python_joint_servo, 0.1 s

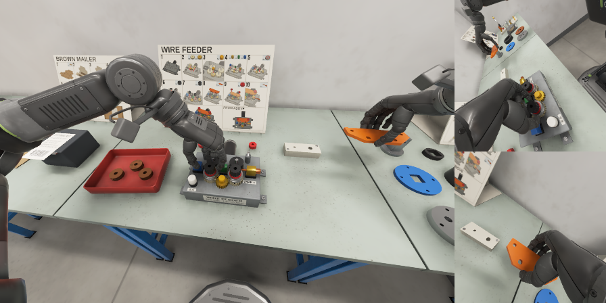R joints 110 67 -78 103 -98 76 -144, 545 -323 119, -1 9 -100, 100 5 0, 47, tips 15 16 124, 21 78 125, 4 77 125, -13 77 122, -27 74 109. L joints 110 50 -80 116 114 -71 -17, 404 100 98, -1 6 -100, -9 99 6, 24, tips 15 -21 124, 14 -76 126, 6 -44 74, -10 -40 66, -21 -39 59. Torso joints 173. Base. Head 8 35. Camera 170 10 395, 69 11 -71, 14 -99 -3
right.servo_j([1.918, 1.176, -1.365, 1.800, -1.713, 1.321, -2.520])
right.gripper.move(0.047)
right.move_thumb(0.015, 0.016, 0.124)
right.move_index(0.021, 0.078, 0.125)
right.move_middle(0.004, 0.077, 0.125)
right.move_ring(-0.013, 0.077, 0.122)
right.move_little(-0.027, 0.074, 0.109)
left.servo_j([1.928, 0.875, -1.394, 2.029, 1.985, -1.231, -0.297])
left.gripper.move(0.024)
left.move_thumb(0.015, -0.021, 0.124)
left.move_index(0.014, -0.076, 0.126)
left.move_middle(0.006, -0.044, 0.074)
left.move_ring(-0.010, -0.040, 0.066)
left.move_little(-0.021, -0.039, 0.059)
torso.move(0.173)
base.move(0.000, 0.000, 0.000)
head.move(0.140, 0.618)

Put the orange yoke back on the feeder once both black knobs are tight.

right.servo_j([1.918, 1.173, -1.366, 1.795, -1.713, 1.321, -2.522])
right.gripper.move(0.032)
right.move_thumb(0.016, 0.037, 0.120)
right.move_index(0.021, 0.066, 0.123)
right.move_middle(0.004, 0.070, 0.124)
right.move_ring(-0.012, 0.074, 0.121)
right.move_little(-0.027, 0.073, 0.109)
left.servo_j([1.930, 0.908, -1.410, 2.094, 1.887, -1.136, -0.101])
left.gripper.move(0.022)
left.move_thumb(0.015, -0.022, 0.124)
left.move_index(0.015, -0.073, 0.126)
